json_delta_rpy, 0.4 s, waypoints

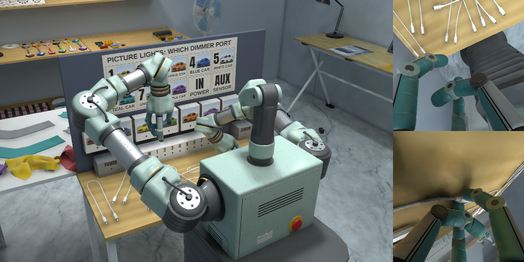R 532 -334 10, -26 -62 -74, -29 -69 67, 21, tips 0 28 102, 12 8 149, -11 7 148. L 444 79 287, 0 0 -100, 0 -100 0, 38, tips 0 -28 102, 23 -13 147, -23 -13 146. Base. Camera -626 583 924, 76 -45 -47, -51 -86 0

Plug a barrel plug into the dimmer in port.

{"right": {"position": {"x": -1.3, "y": -1.8, "z": 1.7}, "rotation": {"roll": 0.1, "pitch": 0.1, "yaw": 0.0}, "grip": 0.11, "thumb": {"thumb_x": 0.0, "thumb_y": 0.0, "thumb_z": -0.8}, "index": {"index_x": -2.2, "index_y": -2.8, "index_z": -3.1}, "middle": {"middle_x": -2.0, "middle_y": -1.4, "middle_z": -1.6}}, "left": {"position": {"x": 0.4, "y": -0.3, "z": -0.2}, "thumb": {"thumb_x": 0.0, "thumb_y": -0.2, "thumb_z": -0.3}, "index": {"index_x": 0.6, "index_y": -0.2, "index_z": 0.2}, "middle": {"middle_x": -0.2, "middle_y": 0.0, "middle_z": -0.1}}}
